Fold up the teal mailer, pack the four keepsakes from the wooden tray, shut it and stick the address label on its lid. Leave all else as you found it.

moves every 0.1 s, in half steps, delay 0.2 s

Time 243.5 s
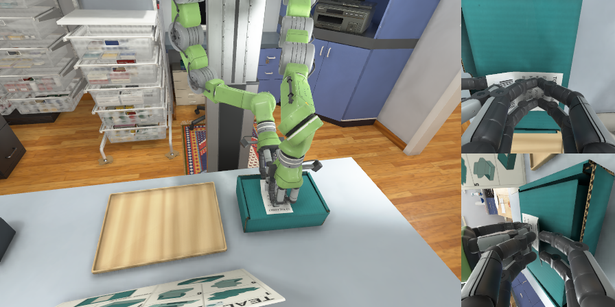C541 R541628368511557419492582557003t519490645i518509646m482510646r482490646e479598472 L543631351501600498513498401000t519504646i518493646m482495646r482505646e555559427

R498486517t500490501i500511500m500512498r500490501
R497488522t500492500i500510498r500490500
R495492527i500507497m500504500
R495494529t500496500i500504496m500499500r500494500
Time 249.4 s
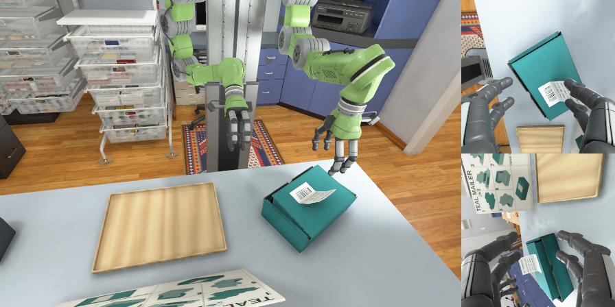C541 R514608386511557419492582557060t519462646i518538647m482538647r482463646e459595493 L578604369500600499513499401079t518548646i518452647m482452647r482553646e570559444

Lr500498500
hold
hold
hold
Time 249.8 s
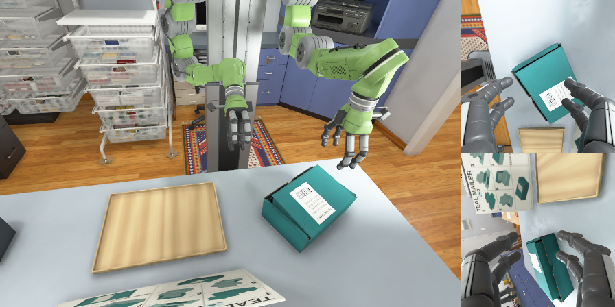C541 R514608386511557419492582557060t519462646i518538647m482538647r482463646e459595493 L582602370500600500513500401079t518548646i518452647m482452647r482548647e573558445

L498512504500492500500t500496500i500504500m500505500r500495500
L495524507500482500500t500493500i500507500m500508500r500492500
L492532506500478500500i500506500m500506500r500494500
L489532506500478500500i500507500m500506500r500494500
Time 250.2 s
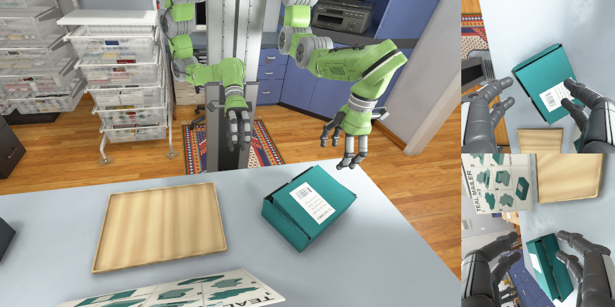C541 R514608386511557419492582557060t519462646i518538647m482538647r482463646e459595493 L582603370500600500516500401076t518546646i518454647m482454647r482546647e573558445

L489532506500478500500i500502500m500502500r500498500
L491532507499478498500t500494500i500506500m500506500r500494500
L491532507499478498500t500489500i500510500m500511500r500489500
L491532507500478500500t500488500i500512500m500512500r500488500
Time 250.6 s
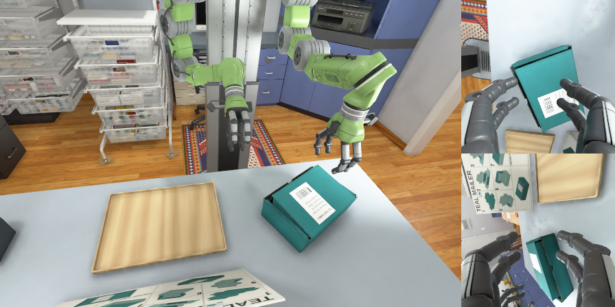C541 R514608386511557419492582557060t519462646i518538647m482538647r482463646e459595493 L580610371500600500532500405064t518541646i518460647m482460647r482540647e572561446

L491530505498478501500t500488500i500512500m500512500r500488500
L490530503498478501500t500488500i500513500m500512500r500488500
L490530503500478500500t500488500i500513500m500512500r500488500
L489530506500478500500t500495500i500506500m500506500r500495500
